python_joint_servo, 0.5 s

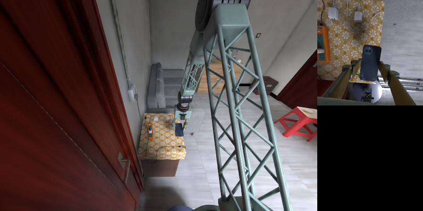R joints -2 44 122 -1 14 6, 675 26 884, 0 0 -100, -5 -100 0, 72. Torso joints 204. Base. Camera 66 210 1644, 77 0 -63, 0 -100 0
arm.servo_j([-0.042, 0.769, 2.123, -0.018, 0.247, 0.106])
arm.gripper.move(0.072)
torso.move(0.204)
base.move(0.000, 0.000, 0.000)

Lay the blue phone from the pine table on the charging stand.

arm.servo_j([-0.036, 0.769, 2.121, 0.020, 0.251, 0.064])
arm.gripper.move(0.062)
base.move(-0.001, 0.051, 0.054)
